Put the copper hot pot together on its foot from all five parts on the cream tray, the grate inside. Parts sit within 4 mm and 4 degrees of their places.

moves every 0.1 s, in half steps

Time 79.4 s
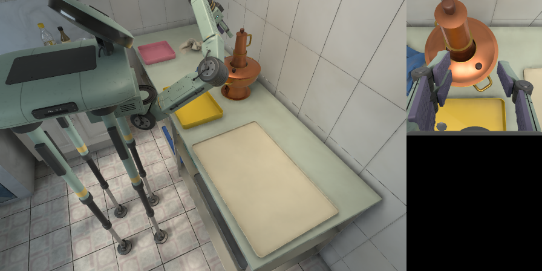C547 R526629538557579525541500409060e508626446

hold
hold
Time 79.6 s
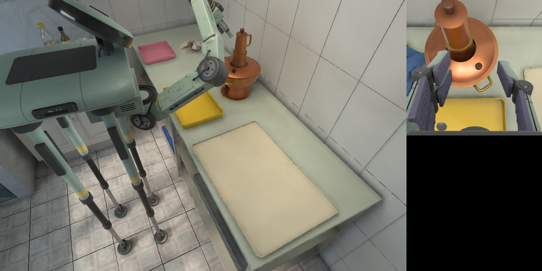C547 R526629538557579525541500409060e508626446

done
